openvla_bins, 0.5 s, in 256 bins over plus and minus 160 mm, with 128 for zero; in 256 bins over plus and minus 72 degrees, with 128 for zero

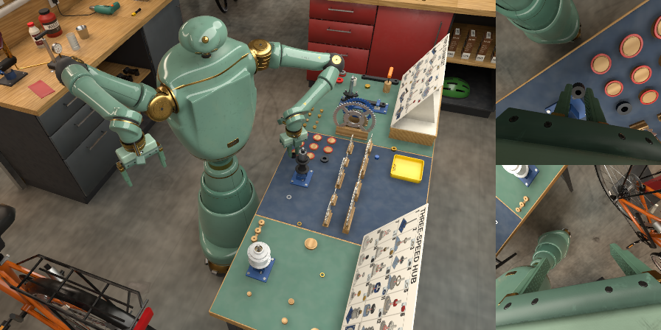R -319 23 1205, 8 68 73, -79 49 -37, 110. L 202 -53 1704, 7 68 73, 92 -33 21, 24. Base. Camera 2143, -8 -68 -73

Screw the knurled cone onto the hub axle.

128 128 128 128 128 128 255 137 90 49 128 128 128 37 128 128 128
